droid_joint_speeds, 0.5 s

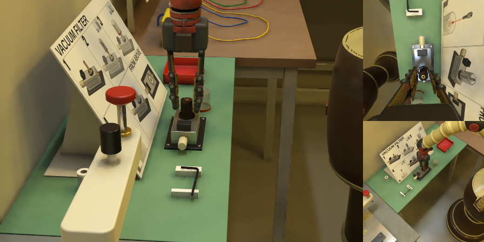R joints -36 19 29 96 0 36 -68, 474 325 76, 0 0 -100, 97 24 0, 33. Torso joints 255. Camera 76 1458 616, 31 -84 -44, -94 -33 -1

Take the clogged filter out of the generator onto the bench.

[0.00, 0.00, 0.00, 0.00, 0.00, 0.00, 0.00, 0.85, 0.000]
